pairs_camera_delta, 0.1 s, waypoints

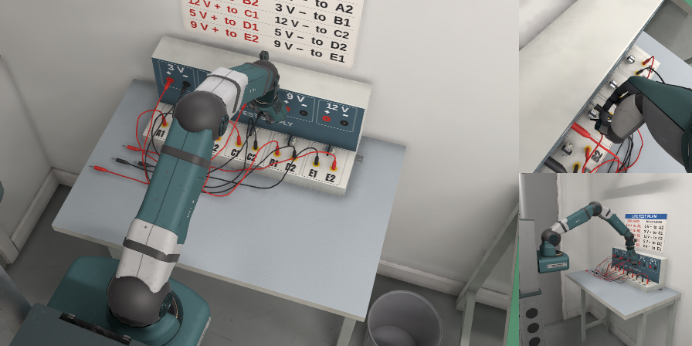R -2 -156 1750, -50 12 86, 79 48 39, 0, tips 19 36 106, 19 56 108, 7 45 62. Base. Camera 1517, 0 -55 -83

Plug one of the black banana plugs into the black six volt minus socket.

position x=+1 y=-2 z=+0 rotation rx=+0.0 ry=+0.2 rz=+0.0 thumb thumb_x=+0 thumb_y=+6 thumb_z=-3 index index_x=+1 index_y=-7 index_z=-5 middle middle_x=+0 middle_y=+0 middle_z=+1 | base forward=+0 left=+0 turn_left=+0.0
